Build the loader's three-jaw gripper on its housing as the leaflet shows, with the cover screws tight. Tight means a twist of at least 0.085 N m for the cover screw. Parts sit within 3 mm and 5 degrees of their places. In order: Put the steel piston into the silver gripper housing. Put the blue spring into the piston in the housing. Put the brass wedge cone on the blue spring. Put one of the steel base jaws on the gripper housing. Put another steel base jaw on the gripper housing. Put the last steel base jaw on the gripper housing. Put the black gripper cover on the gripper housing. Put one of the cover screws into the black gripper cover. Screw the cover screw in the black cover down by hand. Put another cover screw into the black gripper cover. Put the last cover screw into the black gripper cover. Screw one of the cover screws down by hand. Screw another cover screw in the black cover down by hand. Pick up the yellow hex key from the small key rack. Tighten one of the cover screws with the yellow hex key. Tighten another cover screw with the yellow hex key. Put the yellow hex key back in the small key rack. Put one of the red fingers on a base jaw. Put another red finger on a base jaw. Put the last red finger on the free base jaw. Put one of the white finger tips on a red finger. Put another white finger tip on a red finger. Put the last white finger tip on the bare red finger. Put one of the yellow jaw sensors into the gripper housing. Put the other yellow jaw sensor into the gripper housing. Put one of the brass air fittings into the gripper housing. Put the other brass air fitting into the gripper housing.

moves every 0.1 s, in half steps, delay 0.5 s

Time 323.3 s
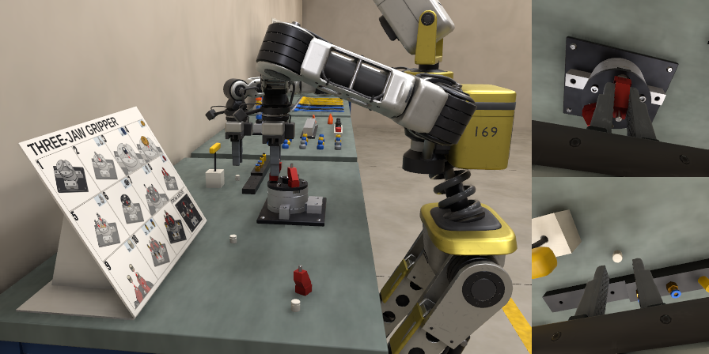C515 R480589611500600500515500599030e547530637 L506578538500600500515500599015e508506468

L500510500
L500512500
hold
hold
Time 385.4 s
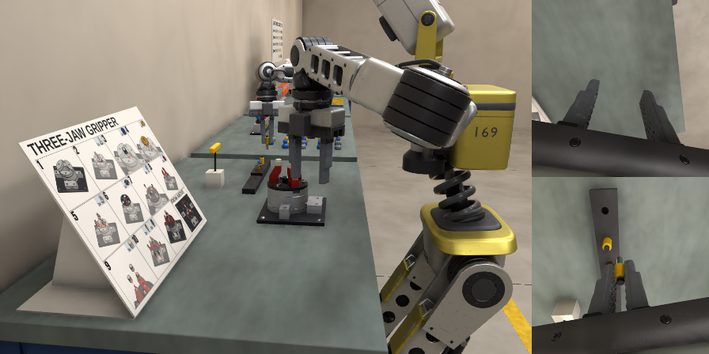C515 R502578632501599486600500505011e573528650 L519562466500600500578500437050e548521401

R515502415 L500500500
R515500415
R515498415
R515498415
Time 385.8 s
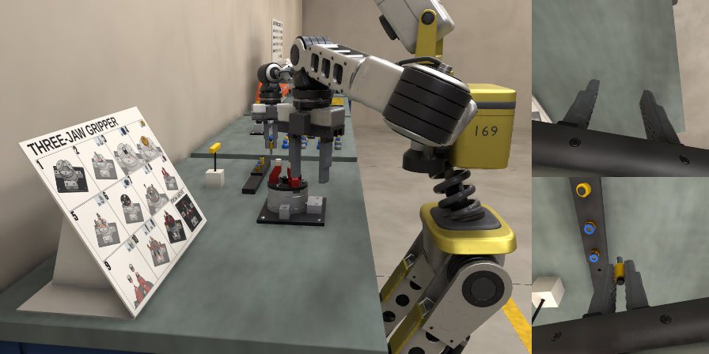C515 R505578613501599486600500505011e571526649 L519562466500600500578500437050e548520401

R515500415e458486477
R515502417
R513502417
R511506415
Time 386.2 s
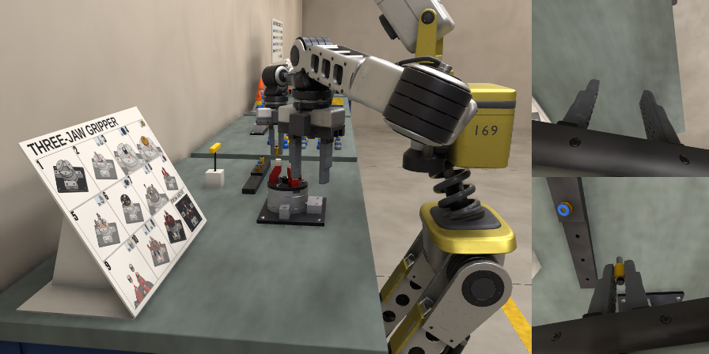C515 R509579595501599486600500505011e566526647 L519562466500600500578500437050e548520401

R511516416
R510522422
R510522439
R509518457
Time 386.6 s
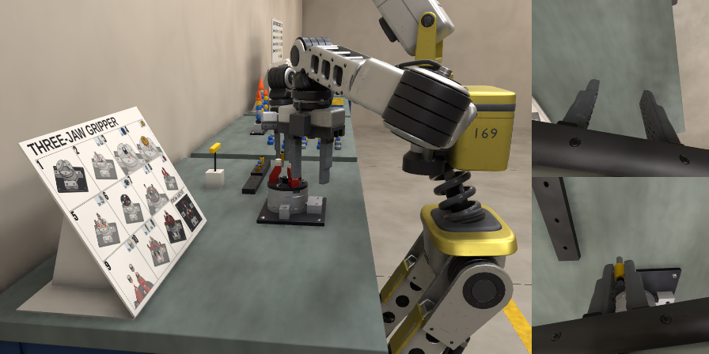C515 R512579576501599486600500505011e557524642 L519562466500600500578500437050e548521401

R504510478
hold
hold
hold
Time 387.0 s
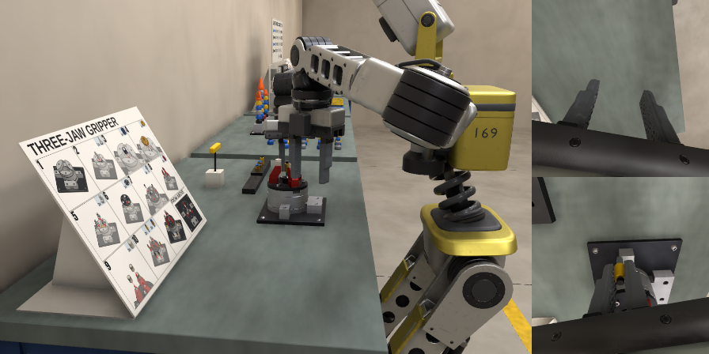C515 R515583558501599486600500505011e542523632 L519562466500600500578500437050e548521401

R502502500
R504506501
R504510503
R504512503
R502510500
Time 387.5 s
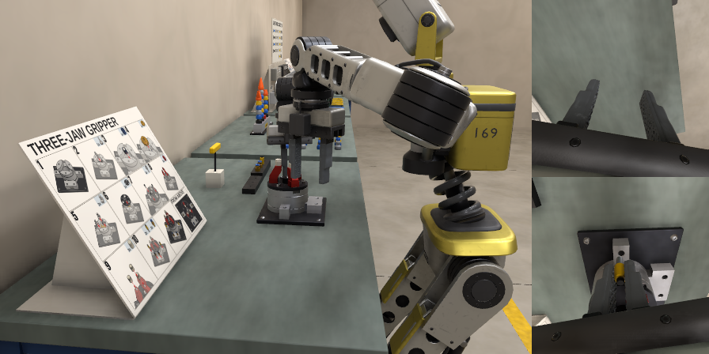C515 R515584555501599486600500505011e540524630 L519562466500600500578500437050e548521401

R500506500
R500504500
hold
hold
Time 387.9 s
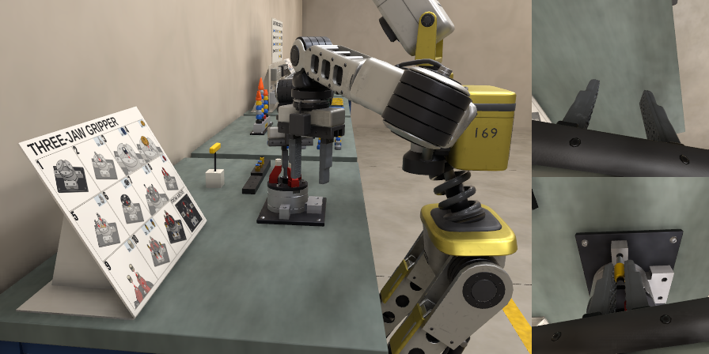C515 R516586555501599486600500505011e541525630 L519562466500600500578500437050e548521401

hold
hold
R498498498
hold
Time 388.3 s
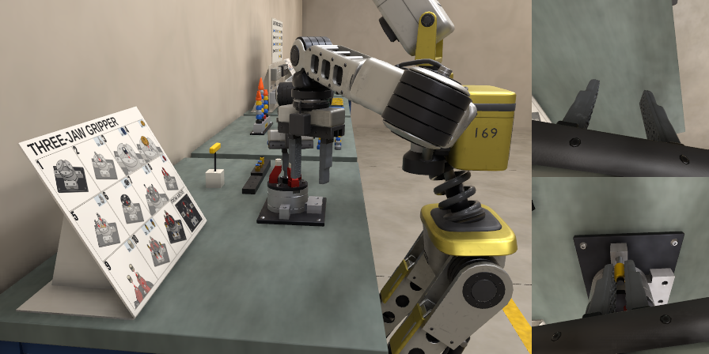C515 R516587555501599486600500505011e541525630 L519562466500600500578500437050e548521401

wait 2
R500502500
R500504500
R500504500
R500506500
R500506500
R500506500
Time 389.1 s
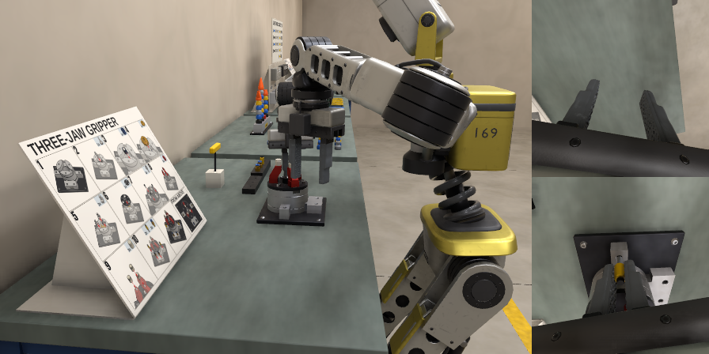C515 R516587555501599486600500505011e540525630 L519562466500600500578500437050e548521401

hold
R502506500500500500500
hold
hold
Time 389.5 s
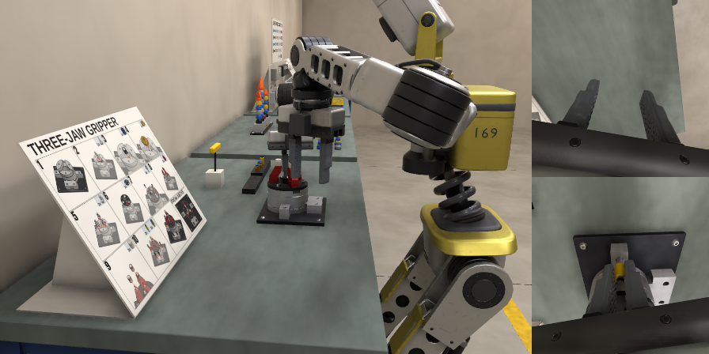C515 R516588555501599486600500505011e540526630 L519562466500600500578500437050e548521401

R502506502
hold
R502508502
hold
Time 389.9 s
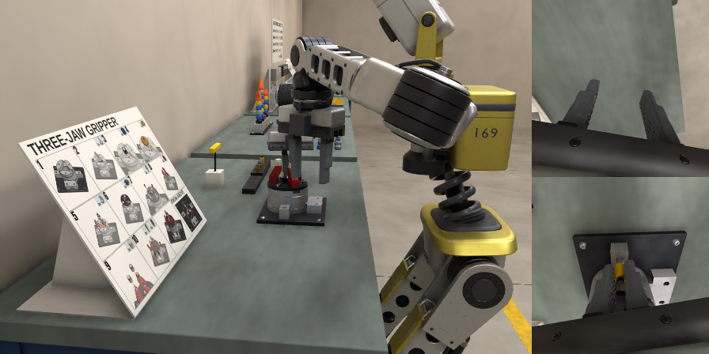C515 R516588555500599485600500505011e540526630 L519562466500600500578500437050e548521401

R501506504
hold
R501504504
R501504504
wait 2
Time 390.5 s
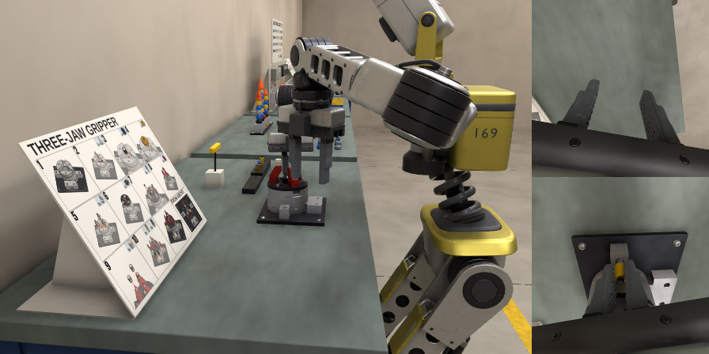C515 R516589555501599485600500505011e540526630 L519562466500600500578500437050e548521401

R502504502
R502506502
R502508502
R502508502
R502508502
R502508502e498496498
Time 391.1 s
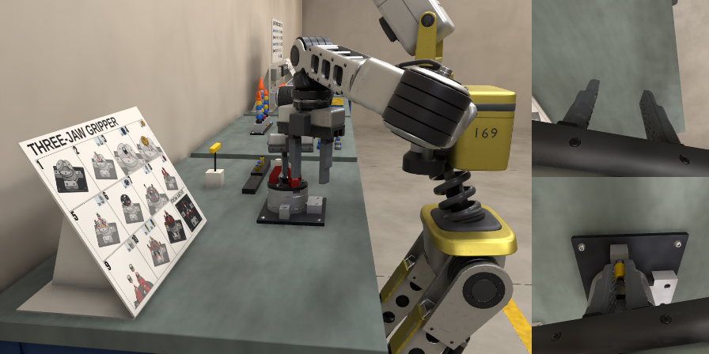C515 R516589555500599485600500505011e540527630 L519562466500600500578500437050e548521401

R502508502
R502508502
R502510502
R502510502
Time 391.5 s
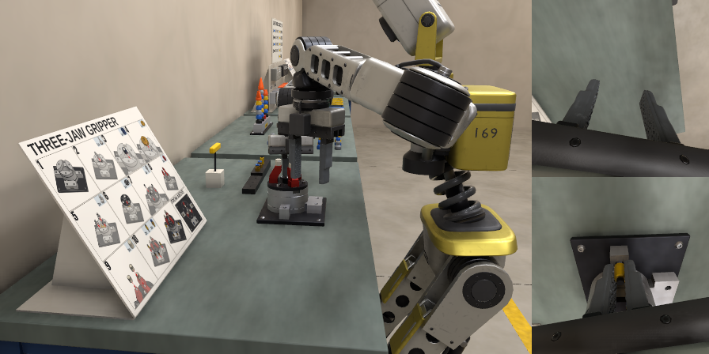C515 R516591555500599485600500505011e540527630 L519562466500600500578500437050e548521401

hold
R502512502
hold
hold
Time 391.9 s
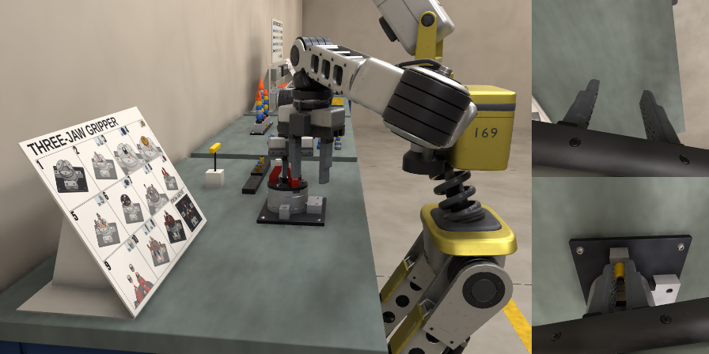C515 R516592554500599485600500505011e540527630 L519562466500600500578500437050e548521401

hold
hold
R502514502
R502516502
hold
R502518502
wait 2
R502516502
R502514500
R502512500
R502508500
R502506502
R502502502
R502500502
R502498502
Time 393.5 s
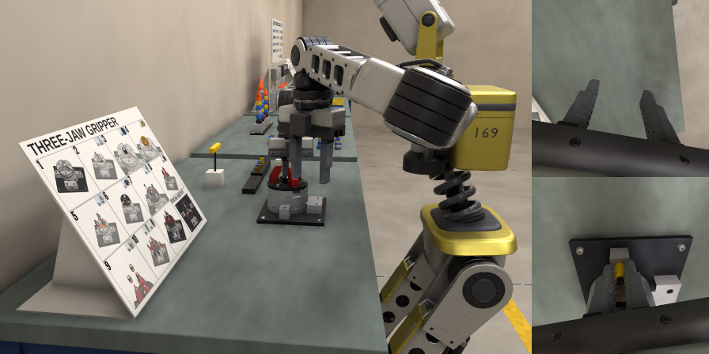C515 R516592554500599486600500505011e540527630 L519562466500600500578500437050e548521401

hold
hold
R502496502
R502494500
hold
hold
R504496503500500500505
R504498503500500500515
R504498503500500500513
R500500500
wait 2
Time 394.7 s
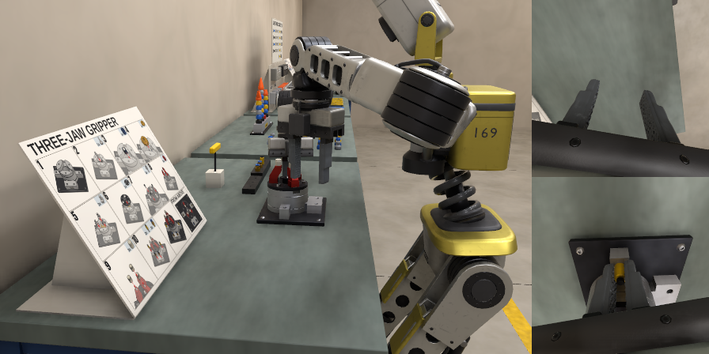C515 R516592554501599486600500505011e540527630 L519562466500600500578500437050e548521401

hold
hold
hold
R500480502
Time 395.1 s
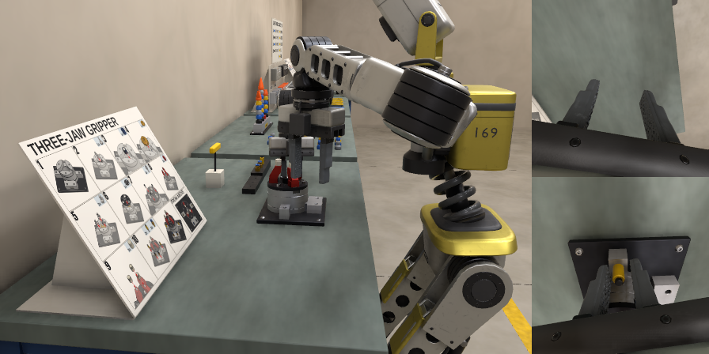C515 R516592555500599485600500505024e540527630 L519562466500600500578500437050e548521401

R497458505
R494442517500492500500
R491442533500480498505
R487458556500458500500
R481480576500436500500
R481494586502426500500
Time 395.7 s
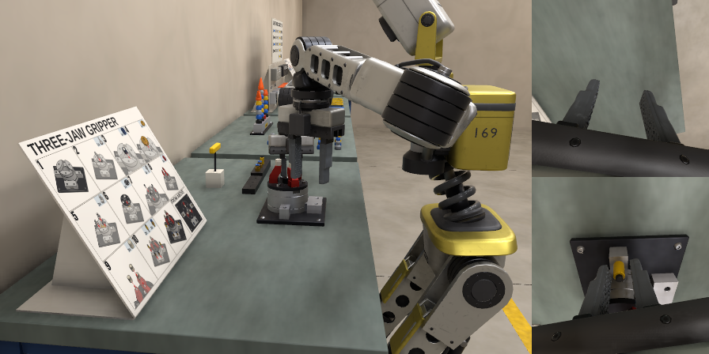C515 R516589555500599485600500505024e540526630 L519562466500600500578500437050e548521401

R481496584502424500500e532504525
R484498578502420500500e523502517
R485500573500414500500e518504512
R486502571500412500503
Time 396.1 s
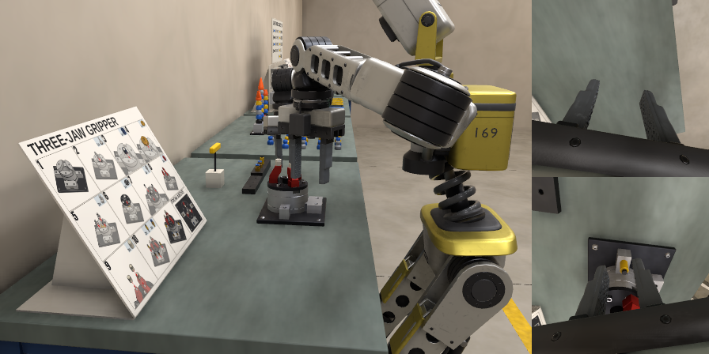C515 R513578567505599486594500534029e547523636 L519562466500600500578500437050e548521401

R485500573500412500500
R485498573502412500496
R485500573502412502500
R485502573500412500500
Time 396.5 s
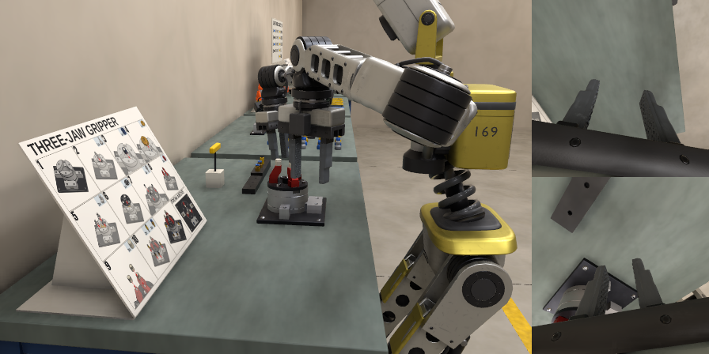C515 R510578584511599492558500581029e553525641 L519562466500600500578500437050e548521401

R485502575500412500500e518498510
R483502576500412500500
R481502576500412500500
R481504576500412500500
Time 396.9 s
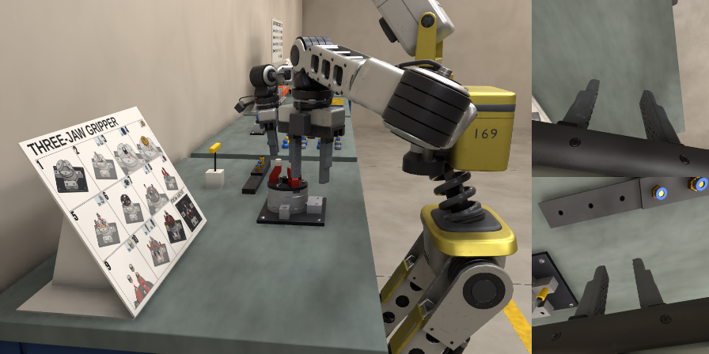C515 R506578600514599501496500600028e556526643 L519562466500600500578500437050e548521401

R481504576500414502504
R484510570500418502500
R485516562502428500497
R488524549502450500500
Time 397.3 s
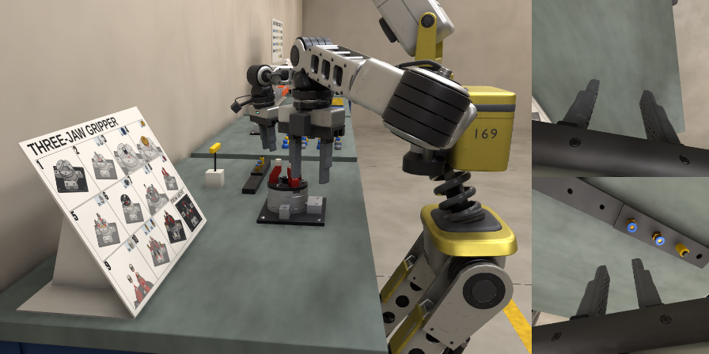C515 R503578616511599508436501577028e560527645 L519562466500600500578500437050e548521401

R491528533500472500500
R494520517500488500500
hold
R500500500
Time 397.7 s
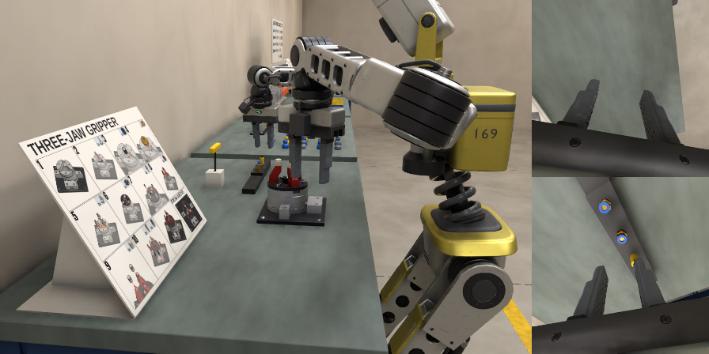C515 R499580631504599513404500528030e565529647 L519562466500600500578500437050e548521401

hold
hold
hold
R500506500e500494500
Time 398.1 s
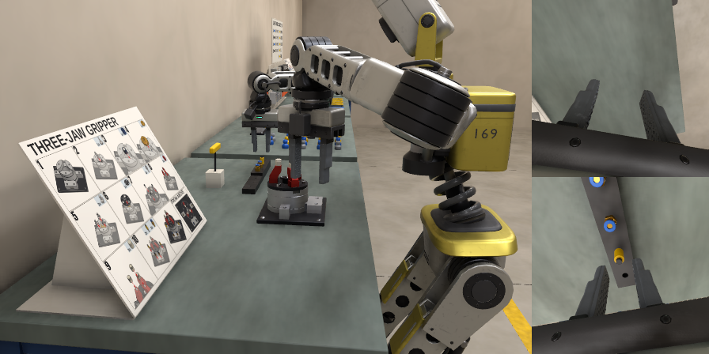C515 R498584636502599513401500515029e566530648 L519562466500600500578500437050e548521401

R502512502500500500497
R502522502500500500507
R502528502
R502530500
R502528500
R502522500
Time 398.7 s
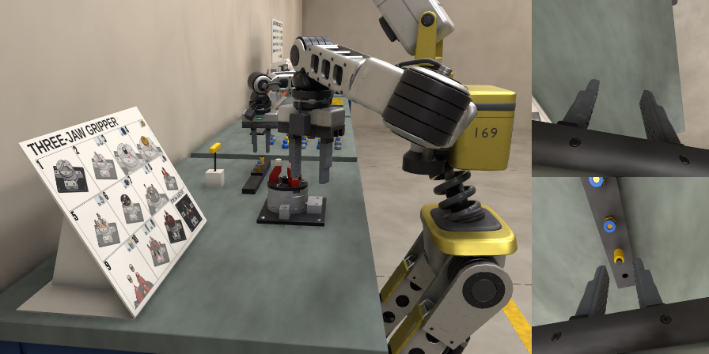C515 R498585636502599514401500515029e566529648 L519561466500600500578500437050e548521401

R500516500500500500503
hold
R498502500500500500495
hold
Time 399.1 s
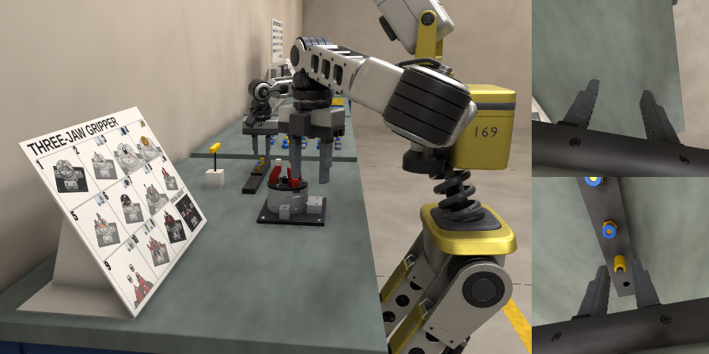C515 R498591636502599514401500515026e566531648 L519562466500600500578500437050e548521401

R500500500
hold
hold
hold
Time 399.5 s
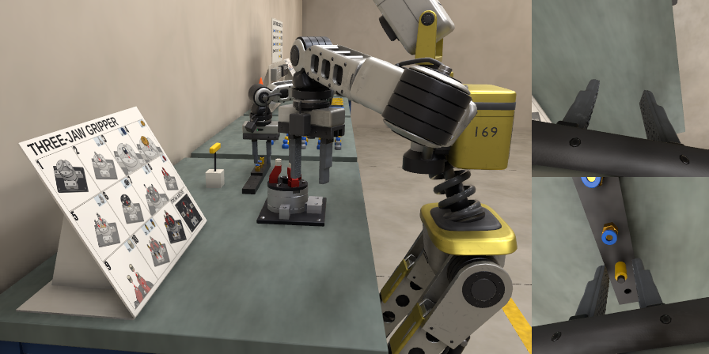C515 R498594636502599514401500515029e566532648 L519562466500600500578500437050e548521401

R500500500500500500476
hold
hold
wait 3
R500494500
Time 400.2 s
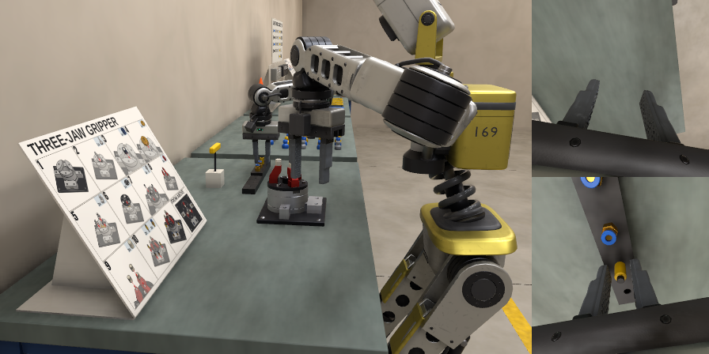C515 R498594636502599514401500515012e566532648 L519562466500600500578500437050e548521401

R500488500
R500482500
R500478500
R500480498
R502486498
hold
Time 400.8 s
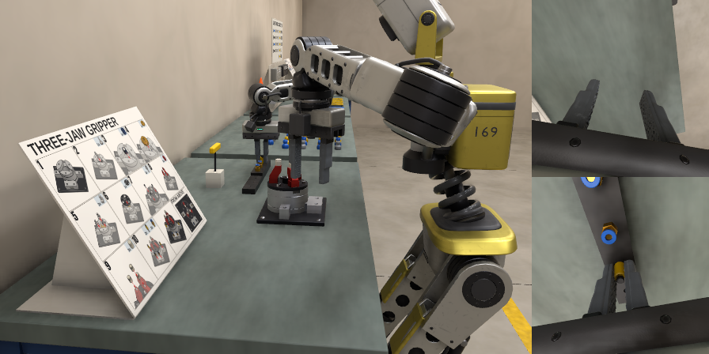C515 R498593636502599514401500515011e566532648 L519562466500600500578500437050e548521401

R500498500
hold
hold
R500480500
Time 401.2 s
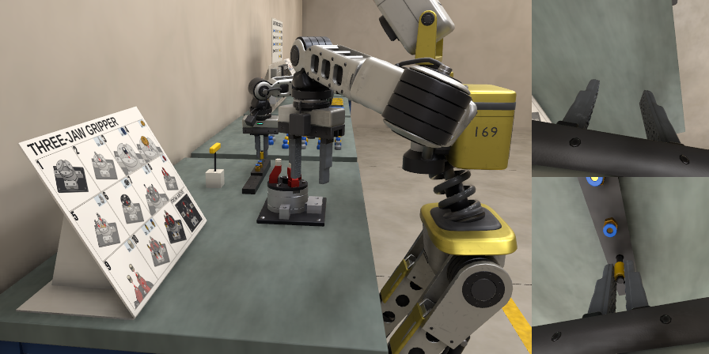C515 R498589636502599514401500515011e566531648 L519562466500600500578500437050e548521401

R498460498
R498444481
R496442460
R492458437
R490482418
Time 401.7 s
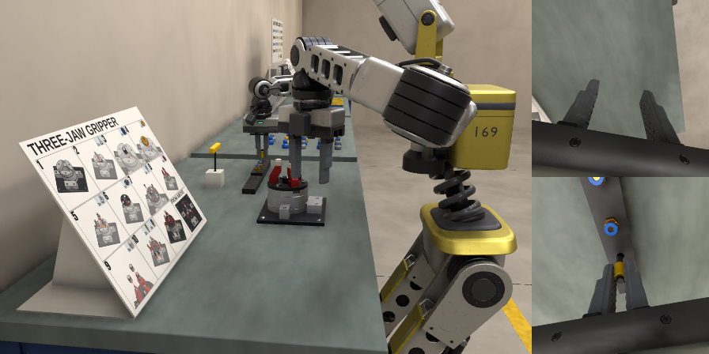C515 R498588636502599514401500515011e567530648 L519562466500600500578500437050e548521401

R489492412e458486477
R489492412
R489492412
R487492412
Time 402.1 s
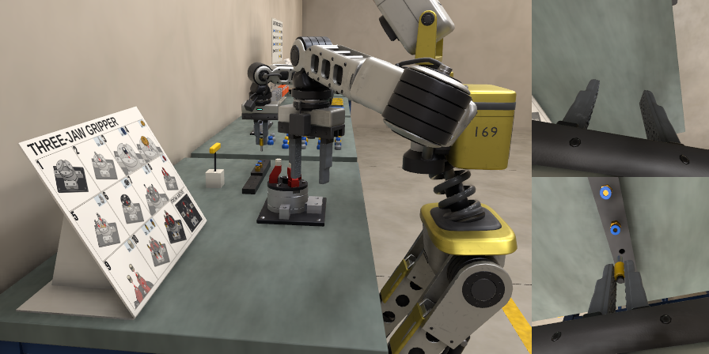C515 R498577630502599514401500515011e565527647 L519562466500600500578500437050e548521401

R487492412
R487492412
R487494412
R489496412
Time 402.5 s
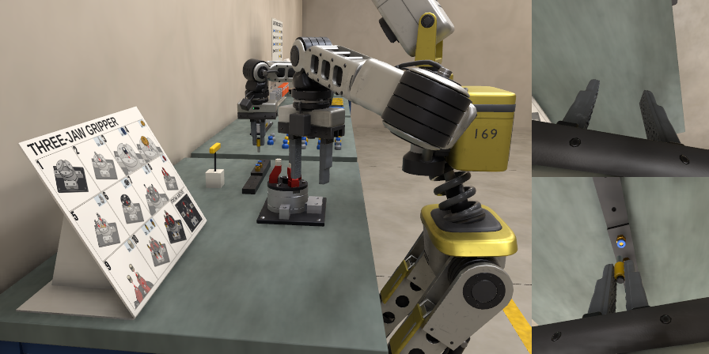C515 R495574609502599514401500515011e554524641 L519562466500600500578500437050e548521401

R491496411
R491496411e456488446
R489496412e457486442
R489494414
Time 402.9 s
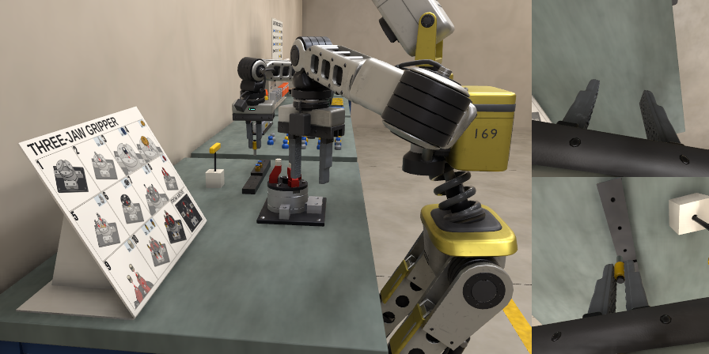C515 R493573592502599514401500515011e546523635 L519562466500600500578500437050e548521401

R491496413
R495498411
R502500411
R510502412
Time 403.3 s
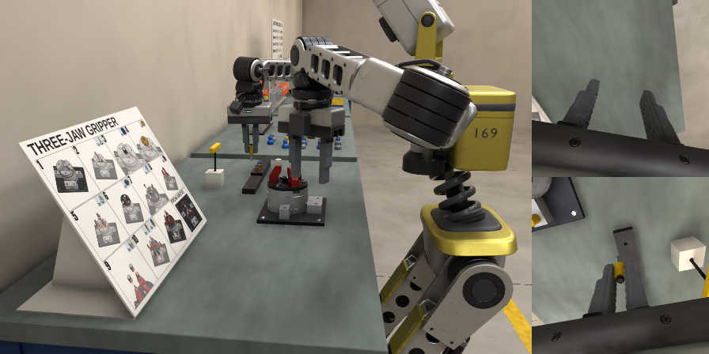C515 R491572573502599514401500515011e535521623 L519562466500600500578500437050e548521401

R511506413
R511508413
R511510413
R517510418
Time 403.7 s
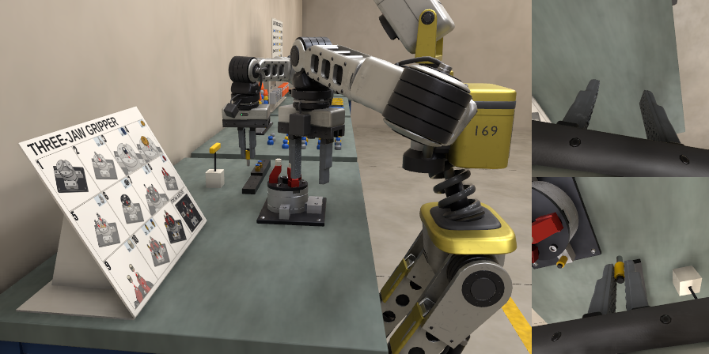C515 R489571551502599514401500515011e525520605 L519562466500600500578500437050e548520401

R537516430
R558522444
R569530461
R570536475
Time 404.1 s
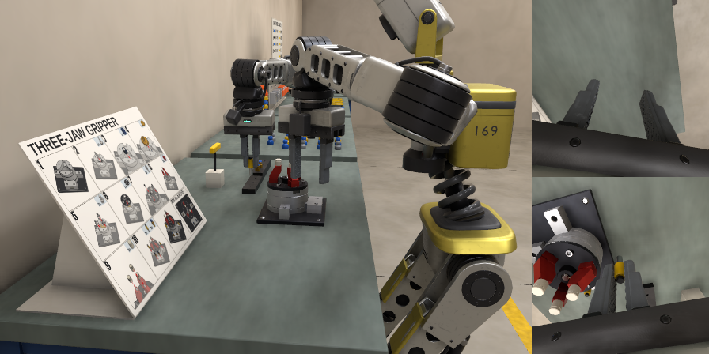C515 R492573532502599514401500515011e521520590 L519562466500600500578500437050e548520401

R552538496
R528534512
R510522512
R503508505
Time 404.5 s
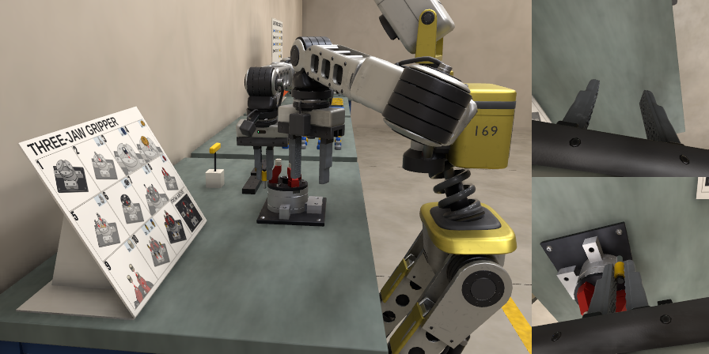C515 R503577519502599514401500515011e520522582 L519562466500600500578500437050e548520401

hold
hold
R498502500
R498504500
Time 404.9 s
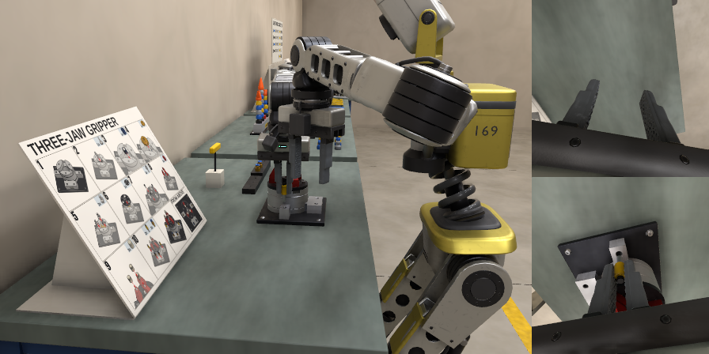C515 R510584520502599514401500515011e519525583 L519562466500600500578500437050e548520401

R500506500
R500508502
R500508500
R500506500
hold
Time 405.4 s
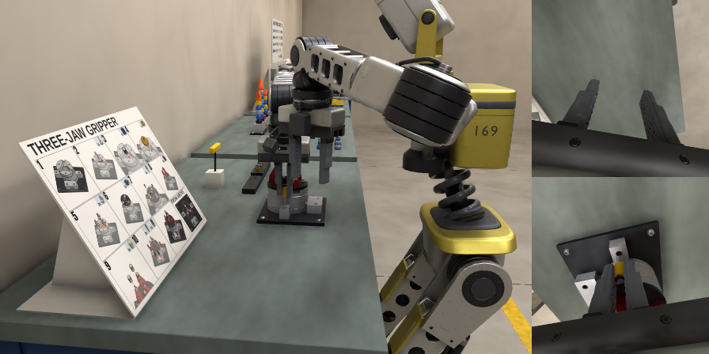C515 R511585520502599514401500515011e519526584 L519562466500600500578500437050e548520401

hold
hold
R500502500
hold
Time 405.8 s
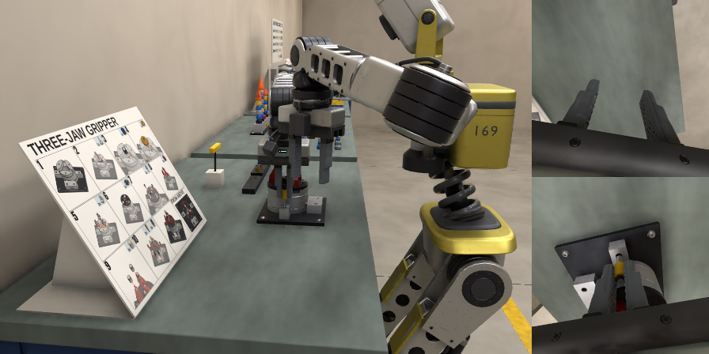C515 R511586520502599514401500515011e519527584 L519562466500600500578500437050e548520401

R498504500
R498504500
R500504500
R500504500
R500506500
R500508500
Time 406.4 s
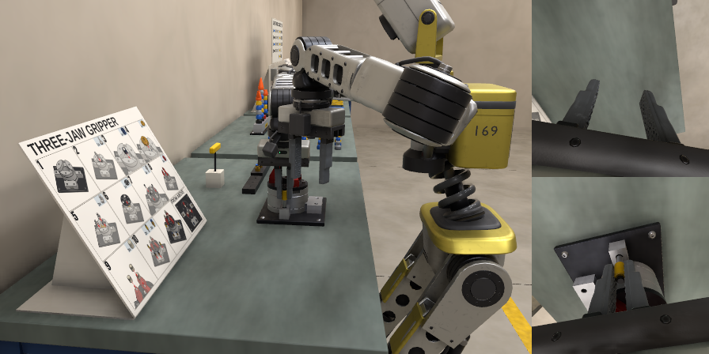C515 R511587520502599514401500515011e519527584 L519562466500600500578500437050e548520401

R500510500
R500510500
R500504500
R500502500
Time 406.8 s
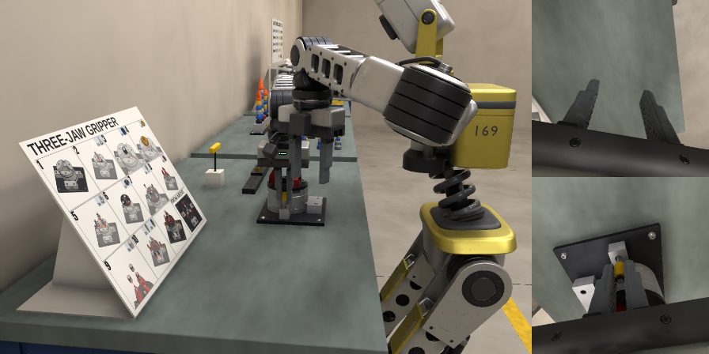C515 R510587520502599514401500515011e519527584 L519562466500600500578500437050e548520401

R500502500
hold
hold
hold
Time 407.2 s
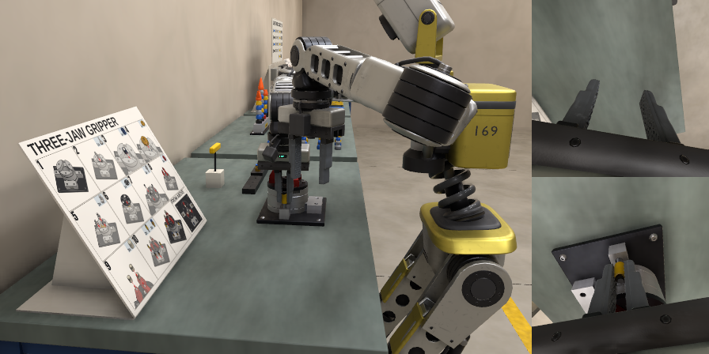C515 R511589520502599514401500515011e519528584 L519562466500600500578500437050e548520401

R500502500
R500504500
R500504500
R500506500
R498506500
R498508500
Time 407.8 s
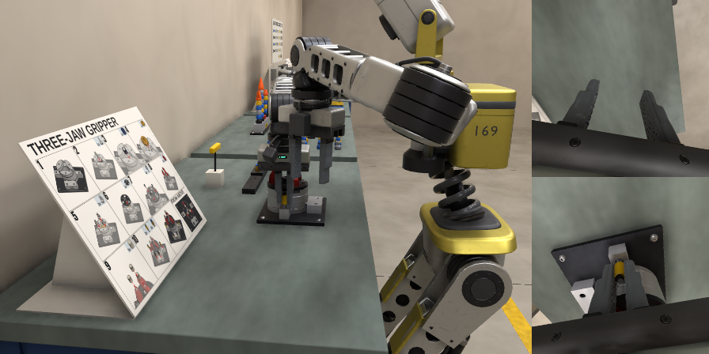C515 R511589520502599514401500515011e519528584 L519562466500600500578500437050e548520401

R498508500
R498508500
R500508500
R500512502
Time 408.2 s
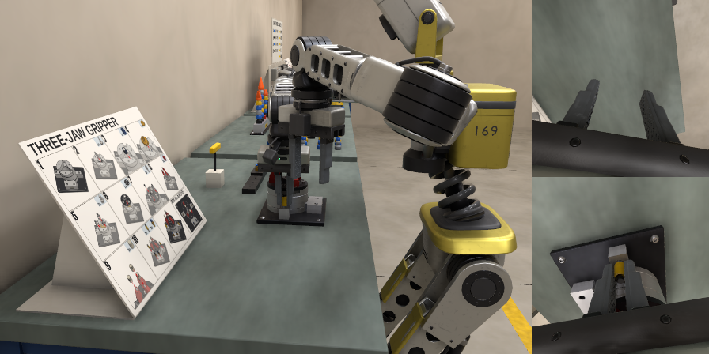C515 R510590520502599514401500515011e519529584 L519562466500600500578500437050e548520401

R498512502
R498514502
hold
hold
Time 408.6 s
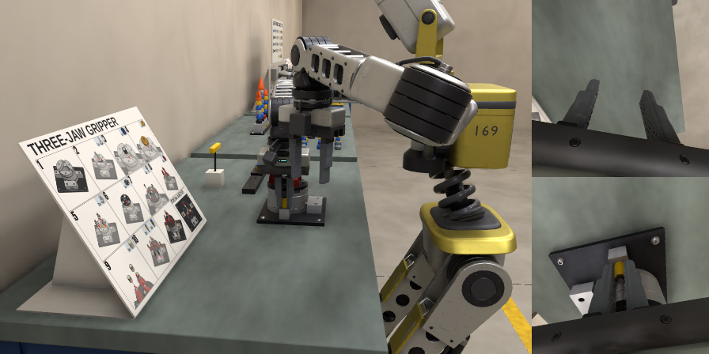C515 R511591520502599514401500515011e519529584 L519562466500600500578500437050e548520401

R498512500
R498510500
R498508500
R498504502
R498500502
R498498502
R498496502
R498494502
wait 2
R498496500500500500505
